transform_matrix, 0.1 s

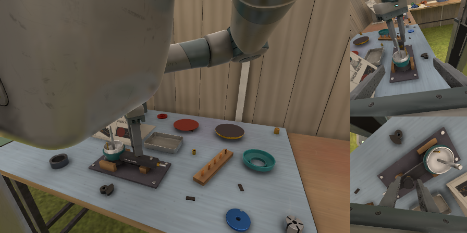R 309 88 89, 1 -1 -100, 67 74 0, 41. L 272 307 129, 0 -91 -41, -100 0 0, 128. Base. Camera -105 -228 431, 83 36 -42, 38 -92 -2
right matrix: -0.738 0.674 0.009 0.309 0.674 0.738 -0.010 0.088 -0.014 -0.001 -1.000 0.089; gripper: 0.041
left matrix: -0.002 -1.000 0.000 0.272 -0.406 0.001 -0.914 0.307 0.914 -0.002 -0.406 0.129; gripper: 0.128
base: 0.000 0.000 0.000

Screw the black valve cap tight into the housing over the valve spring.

right matrix: -0.737 0.676 0.009 0.309 0.676 0.737 -0.010 0.089 -0.014 -0.002 -1.000 0.089; gripper: 0.037
left matrix: -0.002 -1.000 0.000 0.272 -0.407 0.001 -0.914 0.307 0.914 -0.002 -0.407 0.129
